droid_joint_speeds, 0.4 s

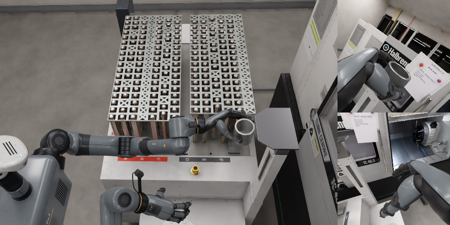R joints 64 39 -44 128 34 -103 124, 552 16 853, 35 54 -76, 83 -56 -2, 88, tips 17 -6 124, 28 98 125, 6 99 125, -17 99 121. L joints 55 22 -8 88 -7 -58 104, 788 209 993, 85 -48 -21, -52 -83 -20, 60, tips 17 -8 124, 27 -85 125, 6 -83 125, -16 -81 121. Torso joints 943. Camera 596 -393 1944, -6 58 -81, 100 4 -5

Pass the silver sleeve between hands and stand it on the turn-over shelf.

[-0.01, 0.00, 0.00, 0.01, 0.00, 0.00, 0.00, 0.08, 0.000, 0.000, 0.000, 0.000, 0.000, 0.000, 0.000, 0.000, 0.000, 0.000, 0.000, 0.000, 0.50, 0.01, -0.02, -1.20, -0.11, 0.63, 0.15, 0.53, 0.000, 0.000, 0.000, 0.000, 0.000, 0.000, 0.000, 0.000, 0.000, 0.000, 0.000, 0.000, 0.002]
